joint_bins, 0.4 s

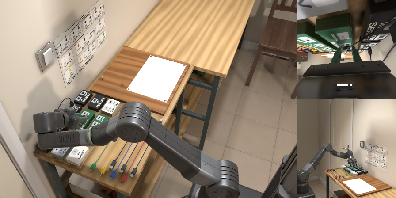R joints -15 56 53 -45 94 -62, 698 -34 50, -9 -75 -65, 99 -11 -1, 33. Torso joints 251. Base. Camera 99 615 1045, 27 -63 -72, -91 -40 1

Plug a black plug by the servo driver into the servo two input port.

128 128 128 128 128 128 0 128 128 128 128
